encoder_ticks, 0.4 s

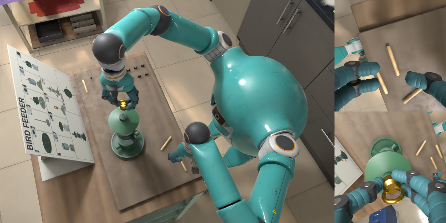R joints 151 42 -83 54 123 -113 -103, 524 -57 291, -5 7 -100, -90 43 7, 12, tips 0 -15 145, 12 10 145, -12 18 147. L joints 125 69 -66 128 -65 95 72, 361 126 86, 0 0 -100, 95 -30 0, 31, tips 0 27 129, 12 -21 131, -12 -21 131. Torso joints 380. Base. Camera 597 357 1019, -23 -41 -88, -93 37 7
3768,2530,1102,2657,3448,758,880,12,0,-15,145,12,10,145,-12,18,147,3470,2836,1292,3509,1308,3123,2869,31,0,27,129,12,-21,131,-12,-21,131,380,0,0,2048

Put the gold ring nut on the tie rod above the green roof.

3772,2482,1106,2595,3437,755,885,0,0,-2,139,12,3,143,-12,3,142,3467,2838,1291,3513,1307,3122,2869,24,0,22,129,12,-19,130,-12,-19,130,380,0,0,2048
